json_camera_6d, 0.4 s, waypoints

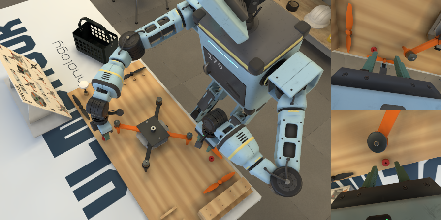R -278 105 1260, -6 55 83, 55 71 -43, 48. L 167 149 1197, -7 54 84, -63 -68 38, 48. Base. Camera 1946, 7 -55 -83
{"right": {"position": [-0.278, 0.105, 1.260], "rotation": [0.830, -0.433, 0.352, 0.554, 0.711, -0.433], "gripper": 0.048}, "left": {"position": [0.167, 0.149, 1.197], "rotation": [-0.775, 0.500, -0.387, -0.628, -0.679, 0.381], "gripper": 0.048}, "base": [0.000, 0.000, 0.000]}

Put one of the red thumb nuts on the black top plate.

{"right": {"position": [-0.278, 0.106, 1.262], "rotation": [0.832, -0.430, 0.351, 0.551, 0.713, -0.434], "gripper": 0.048}, "left": {"position": [0.216, 0.192, 1.231], "rotation": [-0.491, 0.714, -0.500, -0.869, -0.444, 0.219], "gripper": 0.048}, "base": [0.000, 0.000, 0.000]}
